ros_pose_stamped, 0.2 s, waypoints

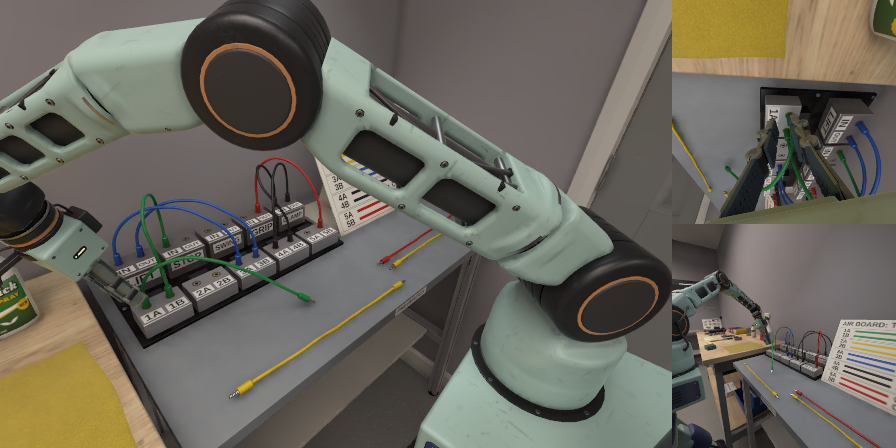R 577 261 100, 10 -40 -91, 97 25 0, 20. Base. Camera 42 395 518, 53 -67 -52, -77 -64 4
pose: {position: {x: 0.5767, y: 0.2613, z: 0.0999}, orientation: {x: 0.597, y: 0.774, z: -0.131, w: 0.167}}
gripper: {position: 0.0202}
base: {forward: 0.0000, left: 0.0000, turn_left: 0.000}

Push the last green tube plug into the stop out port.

pose: {position: {x: 0.5493, y: 0.2469, z: 0.1259}, orientation: {x: 0.509, y: 0.845, z: -0.090, w: 0.138}}
base: {forward: -0.0002, left: 0.0000, turn_left: 0.000}
